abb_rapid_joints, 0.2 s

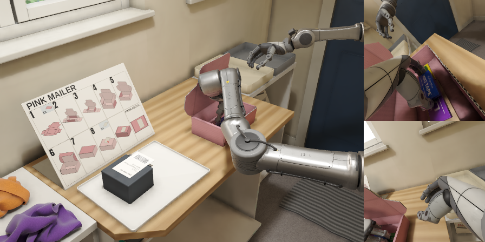R joints 90 85 -91 91 -64 22 -127, 722 -285 986, 27 74 -62, 94 -34 0, 32, tips 15 26 134, 25 75 135, 6 74 136, -11 75 131. L joints 78 30 -52 76 99 -74 -40, 714 -24 843, 7 -3 -100, 9 100 -2, 75, tips 11 -4 134, 26 -95 135, 7 -96 135, -11 -47 60. Torso joints 516. Base. Camera 169 1100 1591, 48 -71 -52, -83 -56 0
T_ROB_R: MoveAbsJ [90.4,85.5,-91.5,91.4,-64.0,21.9,-126.7], vmax, fine, tool0;
T_ROB_R: g_MoveTo 31.9;
T_ROB_R: Set_thumb [14.6,26.5,134.3];
T_ROB_R: Set_index [24.8,74.6,135.5];
T_ROB_R: Set_middle [6.2,74.5,135.6];
T_ROB_R: Set_ring [-10.8,75.0,131.0];
T_ROB_L: MoveAbsJ [78.4,30.4,-51.7,75.6,99.1,-73.6,-39.9], vmax, fine, tool0;
T_ROB_L: g_MoveTo 75.4;
T_ROB_L: Set_thumb [10.9,-3.8,133.7];
T_ROB_L: Set_index [26.0,-95.2,135.2];
T_ROB_L: Set_middle [7.2,-95.6,135.5];
T_ROB_L: Set_ring [-10.7,-47.1,60.0];
Set_torso [515.8];
Set_base [0.0,0.0,0.0];

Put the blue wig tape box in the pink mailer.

T_ROB_R: g_MoveTo 32.1;
T_ROB_R: Set_thumb [14.8,26.5,134.3];
T_ROB_R: Set_index [24.3,75.0,135.3];
T_ROB_R: Set_middle [6.1,74.5,135.8];
T_ROB_L: MoveAbsJ [77.9,30.4,-51.9,76.0,98.8,-73.2,-40.0], vmax, fine, tool0;
T_ROB_L: g_MoveTo 60.4;
T_ROB_L: Set_thumb [8.9,-17.8,133.7];
T_ROB_L: Set_index [24.9,-89.1,135.4];
T_ROB_L: Set_middle [6.2,-88.8,135.0];
T_ROB_L: Set_ring [-10.6,-47.1,60.0];
